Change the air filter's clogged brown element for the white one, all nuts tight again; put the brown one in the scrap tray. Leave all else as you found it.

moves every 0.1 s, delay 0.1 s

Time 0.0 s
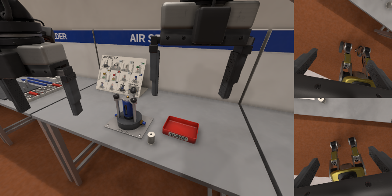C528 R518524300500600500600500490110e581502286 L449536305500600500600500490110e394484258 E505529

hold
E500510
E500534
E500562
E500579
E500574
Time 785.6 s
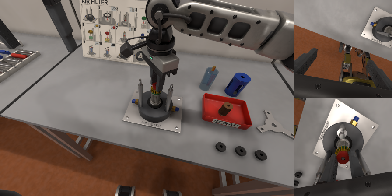C551 R508574323499600500453500588025e576527299 L449531307500600500600500491110e395478259 E505550

hold
R500500500500503500500
R500500500500503500500
R500500500500503500500
R500500500500503500500
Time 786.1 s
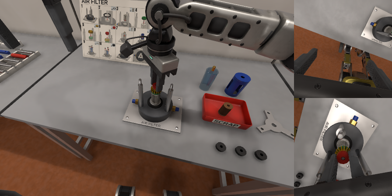C551 R508574323499600500456500590025e576527299 L449531307500600500600500491110e395478259 E505550

R500500500500504500500
hold
R501500500500503500500
R501500500500503500500
R501500500500504500500
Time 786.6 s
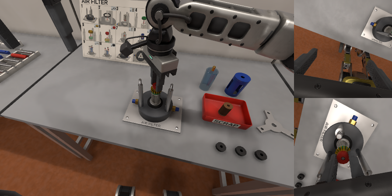C551 R508574323499600500458500591025e576527299 L449531307500600500600500491110e395478259 E505550

hold
R501500500500503500500
R501500500500503500500
R501500501500504500500
hold
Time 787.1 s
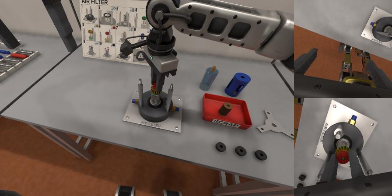C551 R508574323499600500461500592025e576527299 L449531307500600500600500491110e395478259 E505550

R501499501500504500500
hold
R501499501500504500500
hold
R501500501500504500500
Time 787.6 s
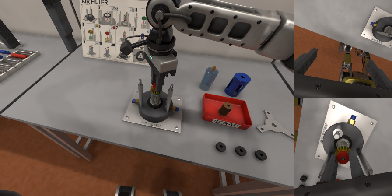C551 R508574323499600500464500593025e576527299 L449531307500600500600500491110e395478259 E505550

hold
R500500500500504499500
hold
R500500500500503500500
R500500500500504500500
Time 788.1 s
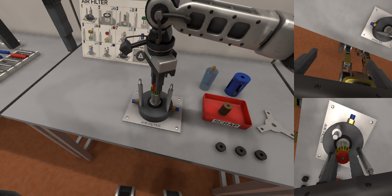C551 R508574323500600500466500594025e576527299 L449531307500600500600500491110e395478259 E505550

hold
R500500500500499500500
R500500500500499500500
hold
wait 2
R500500500500500500515
